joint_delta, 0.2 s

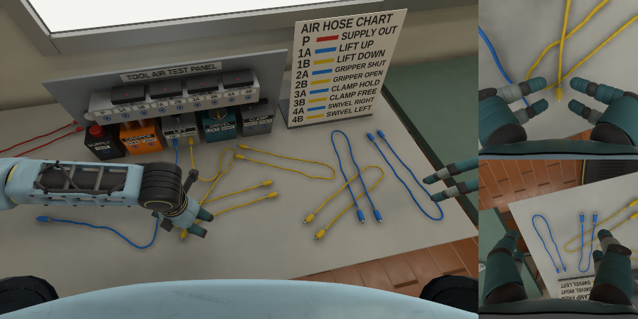R joints 116 113 -112 126 83 -98 -75, 302 -451 191, 0 0 -100, 0 100 0, 112, tips 19 -66 131, 19 66 131, -19 66 131, -19 -66 131. L joints 62 50 -101 132 54 -79 155, 283 130 30, 1 0 -100, -38 -93 0, 28, tips 19 22 109, 19 -22 109, -19 -22 109, -19 22 109. Torso joints 752. Base. Head 0 60. Camera 119 -1 615, 51 0 -86, 0 -100 0

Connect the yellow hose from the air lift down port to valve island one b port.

Rt500500500i500500500m500500500r500500500 L483493488480477516501491t500495500i500505500m500505500r500495500 B500500500
